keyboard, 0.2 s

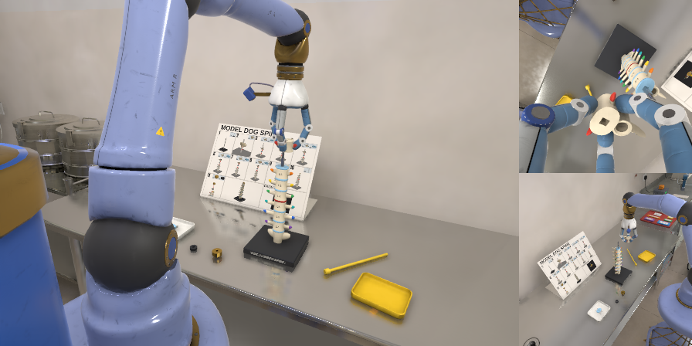R 70 195 727, 0 100 0, 41 0 91, 23, tips 0 -18 146, 17 10 147, -19 11 146. Base. Camera 525, 1 35 94, 100 -4 0

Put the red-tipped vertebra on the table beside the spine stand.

> f9 s15 x15
